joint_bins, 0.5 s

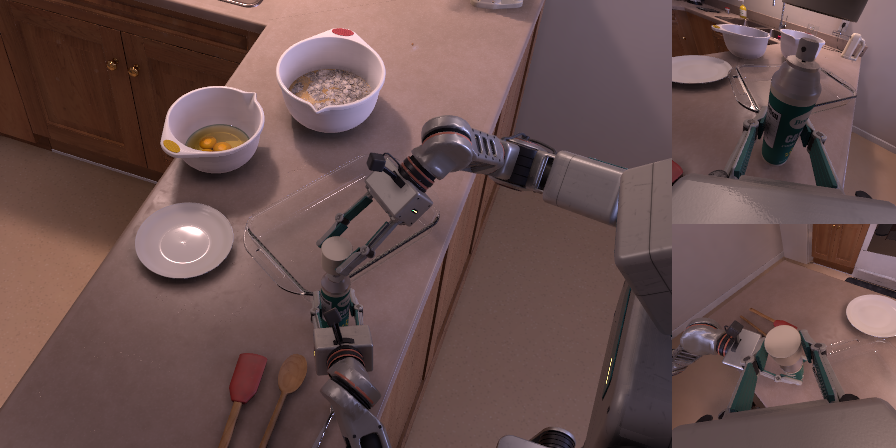R joints 66 26 -39 113 -148 101 -16, 599 -41 1152, 49 62 -61, 78 -62 0, 54. L joints 35 16 -35 106 -141 65 -35, 605 -49 996, 42 -84 -34, -89 -45 0, 50. Torso joints 293. Camera 277 872 2392, 22 -60 -77, -93 -36 2

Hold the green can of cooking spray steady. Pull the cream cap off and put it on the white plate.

129 128 127 126 127 128 129 78 128 128 128 128 128 128 128 72 128
